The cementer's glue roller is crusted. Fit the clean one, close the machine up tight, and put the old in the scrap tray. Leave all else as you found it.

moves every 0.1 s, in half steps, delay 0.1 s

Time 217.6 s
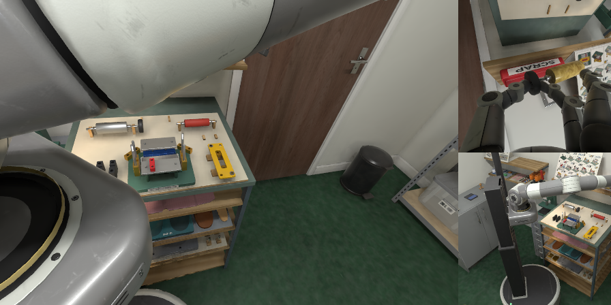C541 R512555449445561557416463460012t500480674i530595676m500515678r470595677e539490314

hold
R495482512
R490464532501502502500
R481466562501504502500
R474482588500504503500
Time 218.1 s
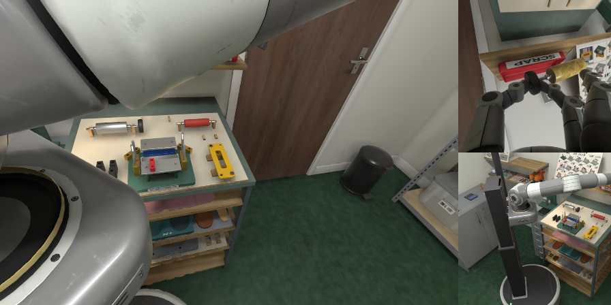C541 R510549456447561559416463461012t500480674i530595676m500515678r470595677e535489320

R472502601500504503500
R472520601500506503500
R476546584501506502500
R482568566
R492576540501504502500
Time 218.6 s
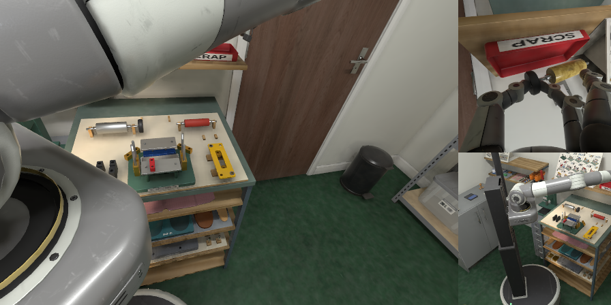C541 R503558481448561560415463463012t500481674i530595676m500515678r470595677e519504343

R497568518
R501546502
R503528497
R503512497
hold
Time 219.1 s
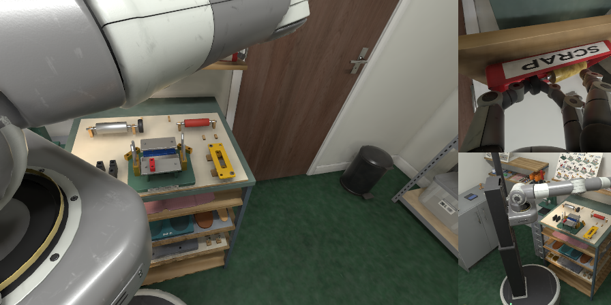C541 R503570483449561561414463464012t500481674i530595676m500515678r470595677e517512346

hold
R499498498t500525488
R500500500500500500500t500519492m500467482
Rt500507498m500488496
Rt500499500m500501500
R499498498t500498500m500502500
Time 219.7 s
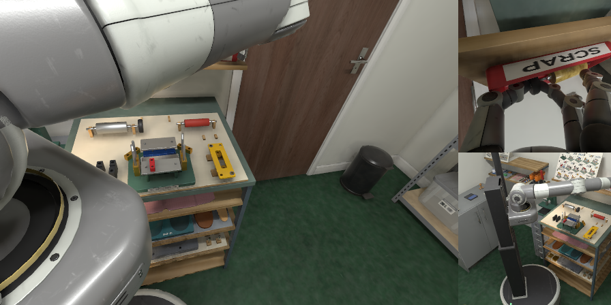C541 R503571483449561561414463464013t500480675i530595676m500516678r470595677e517512346

R499498498500500500500t500497499m500503499
Rt500497499m500503499
R500496500t500494501i500514493m500507500r500515492
R502476499t500494501i500520489m500506500r500519489
R502454493t500497501i500522486r500519489
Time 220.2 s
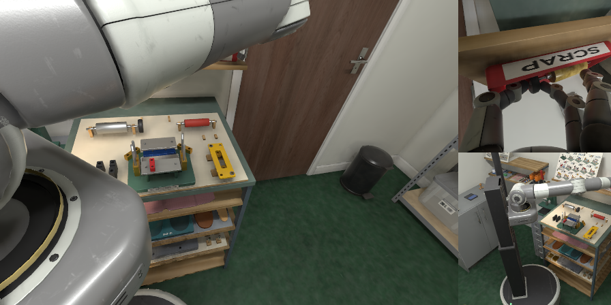C541 R503570483449561561414463464025t500474675i530602673m500522678r470603673e518511346

R509446464t500500501i500515489m500501500r500516489
R517454432i500510492r500511491
R526472409i500506495r500507494
R527488398i500504497
R517488401498498501500r500502498e558462406
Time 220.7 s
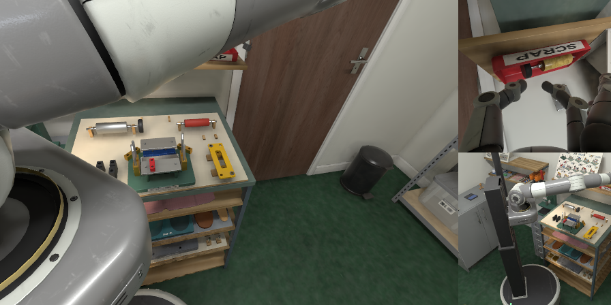C541 R506559471449561561414464465029t500473676i530622659m500525678r470622659e529498332

R503482409496496501500r500501499
R464484431487492497500
R421492451479490497500
R396500464475488498500
R394502465473488496500
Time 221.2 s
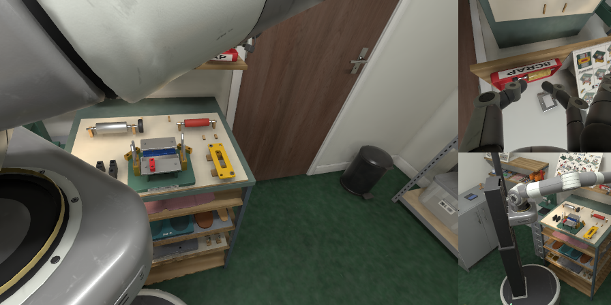C541 R501556449448566554414462465028t500473676i530625657m500524678r470625657e535484316

R400504463475488495500
R400508463475488495500
R398516464475488495500
R401526465476488493500
R405536467478490495500
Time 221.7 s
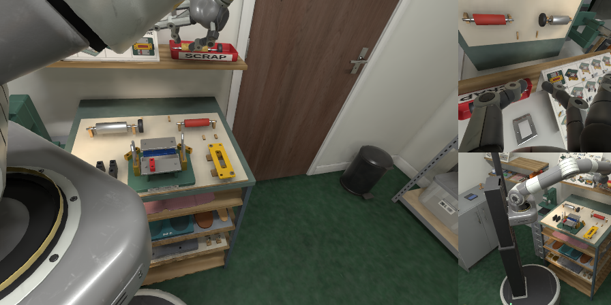C541 R470559437447580530416458465028t500473676i530625657m500524678r470625657e520471325

R411546467478490495500
R417556472481490495500
R423568473482492497500
R433580475485494497500
R444586479487494497500
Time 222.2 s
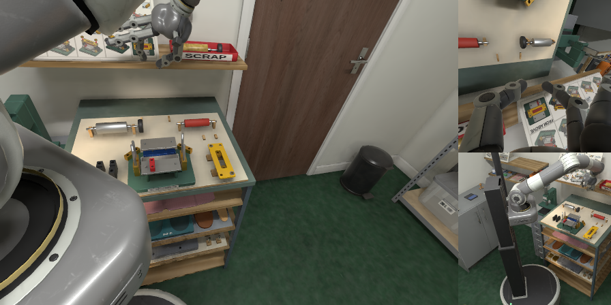C541 R448573429449585511417455466028t500473676i530625657m500524678r470625657e511472335

R455594483489494496500
R466600487492496496500
R475604492496498498500
R485602494497498500500
R492586496
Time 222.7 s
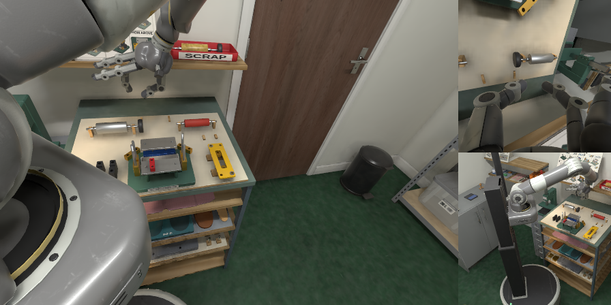C541 R436603424451587500418454467028t500473676i530625657m500524678r470625657e504490349

R497564500
R499534498
R500510500
hold
hold
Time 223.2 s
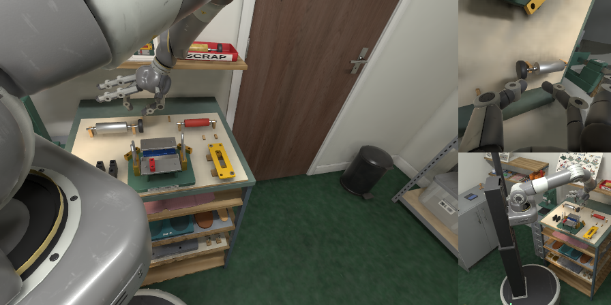C541 R435614424451587500418454467028t500473676i530625657m500524678r470625657e504496352

R502518499
R503538500
R501554502
R500558500
R499550498
